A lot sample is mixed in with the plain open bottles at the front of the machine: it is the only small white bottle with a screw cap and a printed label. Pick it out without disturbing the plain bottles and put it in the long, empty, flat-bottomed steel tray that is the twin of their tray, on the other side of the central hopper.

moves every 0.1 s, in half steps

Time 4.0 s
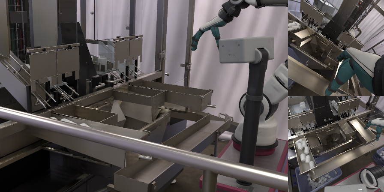C515 R567542609500600500412500547096t515488623i521606624m504606625r487607622e661498533

R502498496
Rm500498500
Ri498500500m500481499r500489501
Ri496500500m500456485r500458494
R500496498i495500500m502446462r502437467
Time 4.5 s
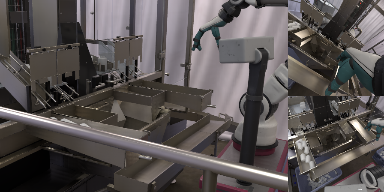C515 R567542609500600500412500547085t515488623i518605624m504570616r487574619e662498533

Rm502461457r503452448
Ri498500500m502484471
Rr501497481
R502498496m500499494r500499493
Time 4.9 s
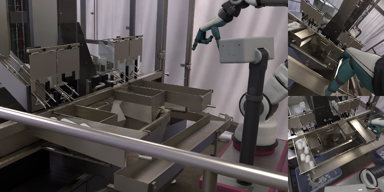C515 R567542609500600500412500547072t515488623i515605624m506543578r490539570e661498533

Rt500501500i500499500m500500495r500500495
R487500487502496500500t500510501i500491501r500501497
R462506473504490502500t500510503i500491503r500501498
R437512458506482502500t500521503i500480503m500500497r500500498
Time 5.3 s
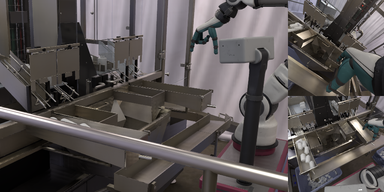C515 R563543607500600501410499544061t515495625i515598626m506543574r490540566e661497534

R419518446506476504500t500507501i500492501m500500499r500500499
R410520442508472507500t500515500i500484500m500500498r500500498
R408522440508470507500t501523498i501479497m500500497r500500497
R408522440508468507500t501527497i502474495
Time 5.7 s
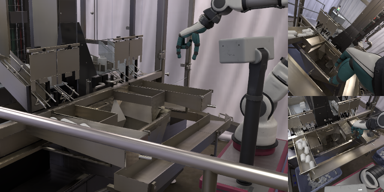C515 R542548595496600507403494523020t516521626i516569627m506543570r490540563e657493542

R408522440508468507500t500482498i500522498m500500502r500500503
R408522440510466507500i498531500m500499503
R412520440510464507500m500500502
R412520442509462509500m500501502
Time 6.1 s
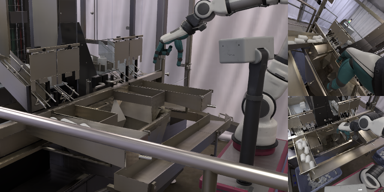C515 R525552584491599511400491501053t515501625i515594626m506543573r490540566e647487554

R412520444509462509500i500502499
R414520444509464509500
R415520446510464507500
R415522446510462507500
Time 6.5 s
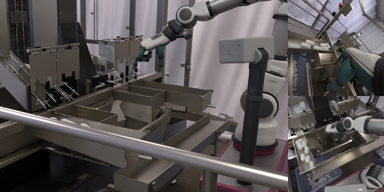C515 R505557573483597515405488473057t515498624i515596625m506544574r490540566e630482565

R417522448510464507500
R419522450509464509500
R417526450509464509500
R413528448510462507500
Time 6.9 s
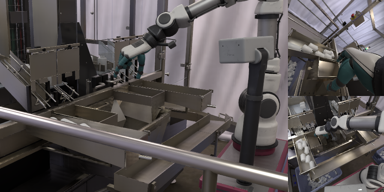C515 R485564562474595516418487445057t515498624i515596625m506544574r490540566e610480568

R413526448510462507500
R415526450508464507500
R411530450507464509500
R411534450509464509500
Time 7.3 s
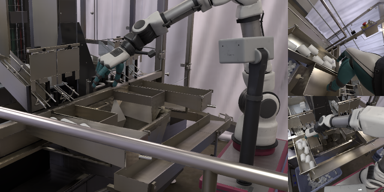C515 R465571552465593514436488424057t515498624i515596625m506544574r490540566e587483563

R409536452510464507500
R409536452508466507500
R413538456508468507500
R413542456508470507500
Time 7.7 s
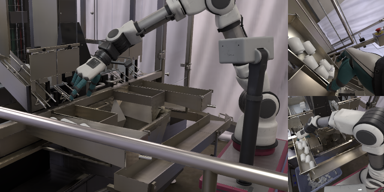C515 R445579542459590511457492410057t515498624i515596625m506544574r490540566e565492560

R413546456508472507500
R422542463506476504500
R440532470504482504500
R459520479502490504500
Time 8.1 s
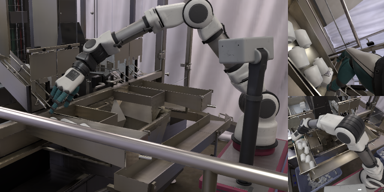C515 R430588535455589508472495404057t515498624i515596625m506544574r490540566e546504559

R485506491502496502500
hold
hold
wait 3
R504494498
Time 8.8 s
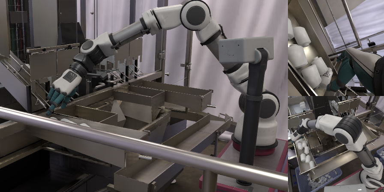C515 R428588534455589508473495404057t515498624i515596625m506544574r490540566e544506558

hold
R502494498
hold
R502496500
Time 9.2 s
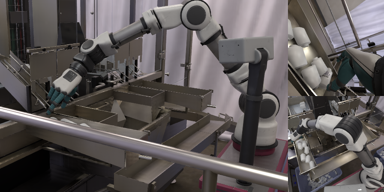C515 R429588534455589508473495404057t515498624i515596625m506544574r490540566e545506558

R500502502
R492520503500500504500
R481540507500500506500
R479550511
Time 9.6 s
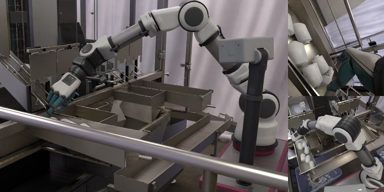C515 R426593535453588508473495404057t515498624i515596625m506544574r490540566e542508560

R481544509
R484536505
R490526503
R492518501
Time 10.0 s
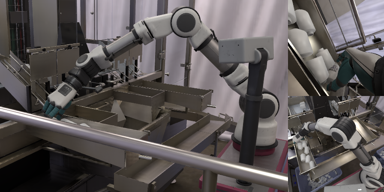C515 R423601537452588508473494404057t515498624i515596625m506544574r490540566e537513561

R494516502
R496512500
R498506500
R500502500i500502500
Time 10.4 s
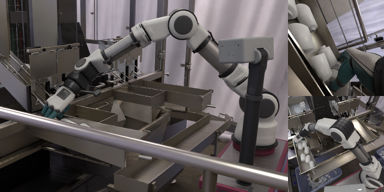C515 R421604537452588508473494404056t515498624i515594625m506544574r490540566e535515562

hold
hold
Ri501502500
Rt500506500i500497500
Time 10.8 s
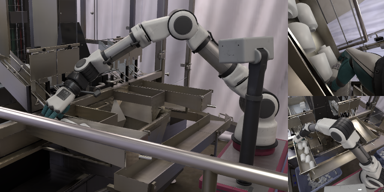C515 R421605537452588508473494404056t515498624i515595626m506544574r490540566e534515562

R500498498e496504494
Rt500506500i500497499e496504494
R500500500t500506500i500496500
Rt500502500i500499500
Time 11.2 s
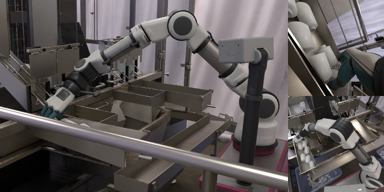C515 R421605537452588508473494404049t515504624i515592625m506544574r490540566e534515561

R502500500t500508501i500493501m500500499r500500499
R502500500t501515500i501485501m500500497r500500497
Rt501523499i501477500
R500496500m500500497r500500497
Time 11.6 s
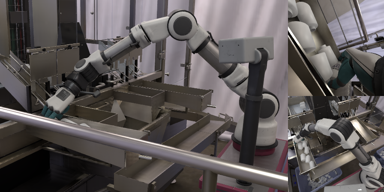C515 R421605537452588508473494404047t515506624i515590626m506544571r490540563e534515562

R502488500t502523498i502477499m500500497r500500497
R504478500i502477499m500500497r500500497
R508462501t501524498m500500497r500500497
R514450499m500500497r500501497
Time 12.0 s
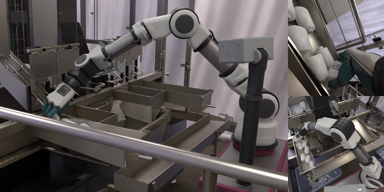C515 R421601537452588508473494404046t516506624i515590626m506544568r490540560e536513561

R527438492m500500497r500501497
R537434486m500500497
R541436487m500500497r500501498
R535452490m500501498e537470488
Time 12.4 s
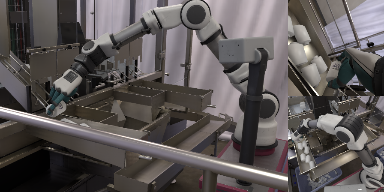C515 R428588535452587508474494404046t515506624i515590626m506544564r490542557e545505560

R520472493r500501499
Rr500501499
Rt502523498
hold
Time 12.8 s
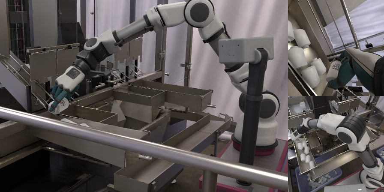C515 R430585535452588508473494404047t515506624i515590626m506545563r490543555e547503559

R502496498
hold
hold
R513494511
R532488530498502500500
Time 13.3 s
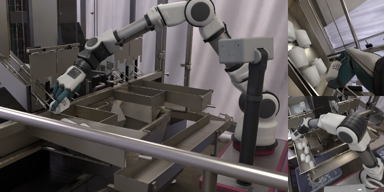C515 R432585536452588508473494404047t516506624i515590626m506545563r490543555e548503559

R552482554494510500500
R567478571490518497500
R575476581486522495500
R574480585486524495500
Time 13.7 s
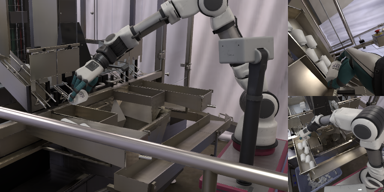C515 R446581551455589507461487409047t516506624i515590626m506545563r490543555e560494566

R568486587486526495500t501523498e559470522
R566488589484528495500e555474518
R562490590484530495500
R558492594482530495500
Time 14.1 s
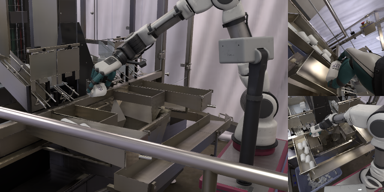C515 R460579570459591506442478421047t516506624i515590626m506545563r490543555e573488571

R554494596482530493500
R552496596482532493500
R550496594482532495500
R548496593482532495500
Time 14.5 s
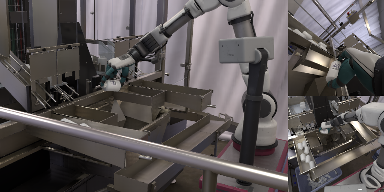C515 R472579591463593502425471441047t516506624i515590626m506545563r490543555e581486575

R548496593482534495500
R546496591482532495500
R548496595482534495500
R546498591482532493500
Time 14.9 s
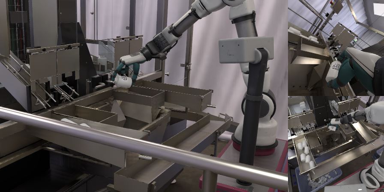C515 R482579611466594497412468465047t516506624i515590626m506545563r490543555e585485578

R548498593482532493500
R548496591482532495500
R550498594482534495500
R552498596482534495500
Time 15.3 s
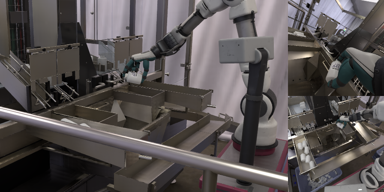C515 R493579631469595492406468492047t516506624i515590626m506545563r490543555e587485582

R552500596482532495500
R550500594482532495500
R548500595482532495500e482510525
R548500595484530495500
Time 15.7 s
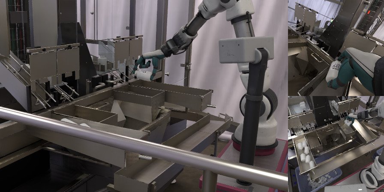C515 R504579652470594486406472519047t516506624i515590626m506545563r490543555e585486587

R548504595484528495500
R549504598486528495500
R547508597486526495500
R550516596486524495500
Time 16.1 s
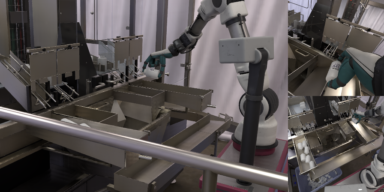C515 R514581673470593481411479540047t516506624i515590626m506545563r490543555e581490596

R541538579490520497500
R534564560492518497500
R521580538e462538552
R511578517498504498500e465534542
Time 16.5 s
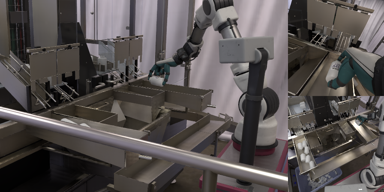C515 R520596685469593479415483549047t516506624i515590626m506545563r490543555e574497608

R502564502e474528530
R500550498e480522525
R500532498502500500500
R502518498
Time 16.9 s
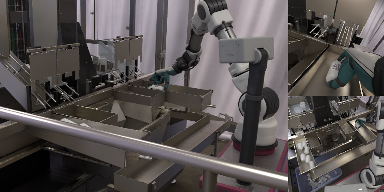C515 R520605685469593479415483550047t516506624i515590626m506545563r490543555e570501613

R500510496
R500502496
Rt500523498
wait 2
Rt500516499i501484500
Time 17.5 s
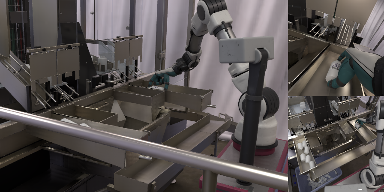C515 R520607685470593479415483550047t516506624i515590626m506545563r490543555e570502614

R500496498t500505500i500495500
Rt500499500i500501500
R500492498t500497500i500503500
R504482498t500494500i500505500m500500501r500500501
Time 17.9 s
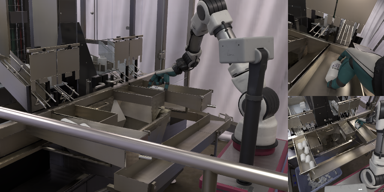C515 R520606686470593479415483550050t516504624i515593625m506545563r490543555e570502614

R506466498t499488500i500510500m500499505r500498505
R510444501t499491500i500506500m500498507r500497506
R514428501t499496500i500502500m500499507r500498507
R526408498m500500506r500499505
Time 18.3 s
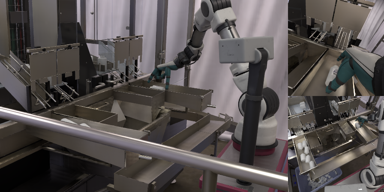C515 R522596686469593479415483550064t515493624i515601625m506543570r490540562e574498609

R535402490t500501500i500499500r500500504
R539408483t500501500
R537424481m500500501
R523456486
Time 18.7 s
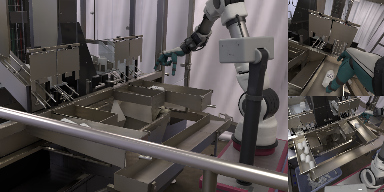C515 R530578684469593480415483550063t515494625i515600625m506544574r490540566e584490600

R511482493
hold
hold
hold
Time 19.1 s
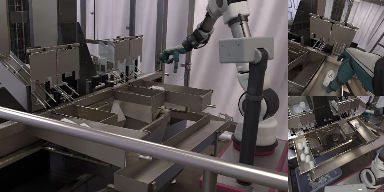C515 R531576683469593479415483550063t515494625i515600625m506544574r490540566e585490599

hold
R500496496
R498496496
hold
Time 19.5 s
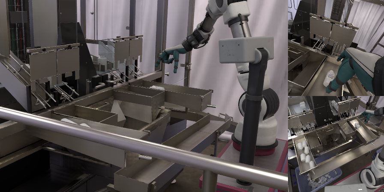C515 R531576683469593479415483550063t515494625i515600625m506544574r490540566e585490599

hold
hold
hold
hold
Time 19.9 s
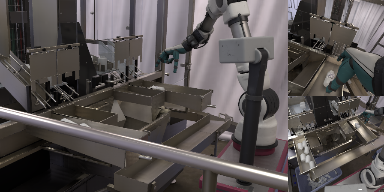C515 R531576683469593479415483550063t515494625i515600625m506544574r490540566e585490599

hold
hold
hold
hold
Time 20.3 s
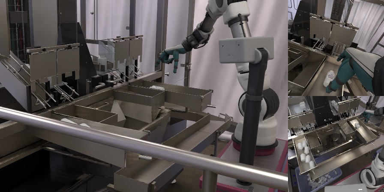C515 R531576683469593479415483550063t515494625i515600625m506544574r490540566e585490599

done
